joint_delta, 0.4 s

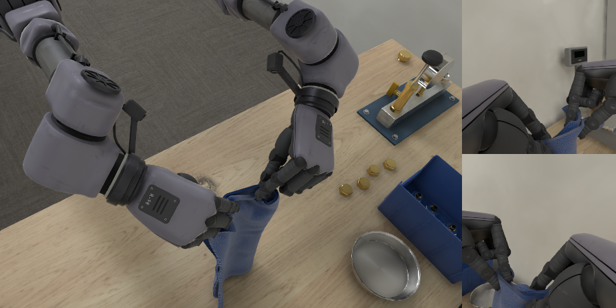R joints 44 -8 61 42 -59 -15, 725 -32 308, 9 63 -77, 90 28 33, 0, tips 14 37 125, 21 53 126, 5 45 62, -12 43 56, -28 40 51. L joints 45 -7 61 43 -59 -15, 724 33 310, 8 -63 -77, -90 29 -33, 0, tips 13 -40 125, 21 -53 126, 5 -45 63, -12 -43 56, -28 -40 51. Torso joints 708. Base. Camera 894 -172 757, -45 35 -82, 50 86 10

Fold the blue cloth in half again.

R392490616483486501500t502514495i499485494m500500500r500500500l500499501 L391492616488488497500t503483494i498516494m500500500r500500500l500500500 B500500500
